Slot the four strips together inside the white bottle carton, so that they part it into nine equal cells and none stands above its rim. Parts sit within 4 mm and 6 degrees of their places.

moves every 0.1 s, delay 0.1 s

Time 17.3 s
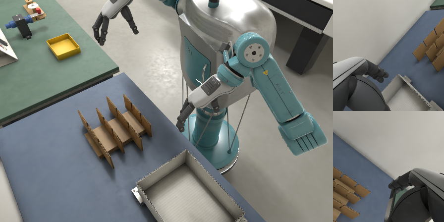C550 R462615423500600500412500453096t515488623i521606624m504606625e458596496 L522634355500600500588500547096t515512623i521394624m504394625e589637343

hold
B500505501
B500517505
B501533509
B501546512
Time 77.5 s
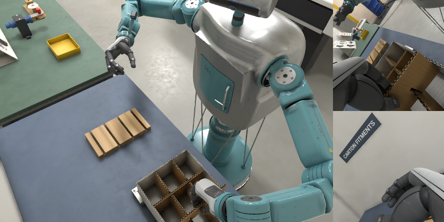C550 R468633406552510415415500448026t515526625i521567625m505567625e466645530 L524675310483598495550504414002t515463624i521446625m504447626e602650316

hold
L500501500
L499503501498500499500
L499505502497499498500
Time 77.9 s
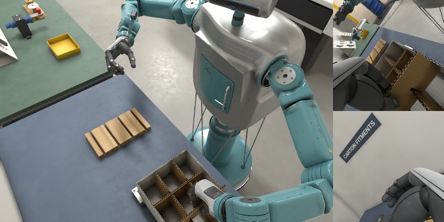C550 R468633406552510415415500448026t515526625i521567625m505567625e466645530 L523675310484599495550504414002t515463624i521446625m504447626e601650316

L499507503
L500509501
L500510500
L499512500
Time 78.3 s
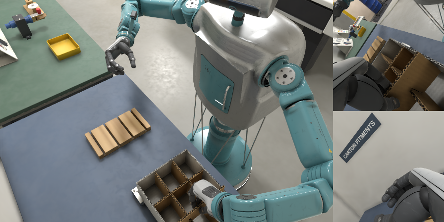C550 R468633406552510415415500448026t515526625i521567625m505567625e466645530 L523678310485599492551501414002t515463624i521446625m504447626e602651316

L499514500
L499515499
L499513499
L500510500
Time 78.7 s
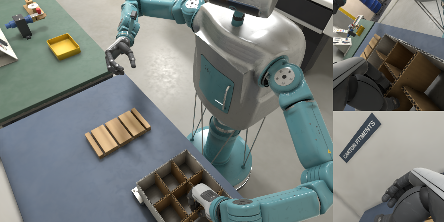C550 R468633406552510415415500448026t515526625i521567625m505567625e466645530 L523685310485599492551501414002t515463624i521446625m504447626e602653316

L500507501
L501504500
L500502500
hold
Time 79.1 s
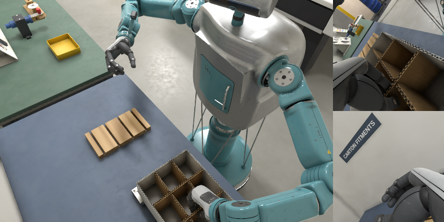C550 R468633406552510415415500448026t515526625i521567625m505567625e466645530 L523686310485599492551501414002t515463624i521446625m504447626e603653317

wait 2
Lt500495499i500503499m500502499
L500500500t499500500i500501500m500501500
Lt500501500i500499500m500499500
L500498500t500501500i500498500m500498500
L500492500t500502500i500497500m500497500
L500484500t500502500i500497500m500497500
L500472501t500508500i500492500m500490500e497489497
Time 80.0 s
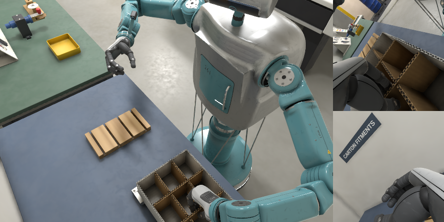C550 R468633406552510415415500448026t515526625i521567625m505567625e466645530 L523685310485599492551501414006t515465625i521444626m504445626e603653316

L500462501t500509500i500489500m500488500
L500455500t500507500
L500454499
L500454499
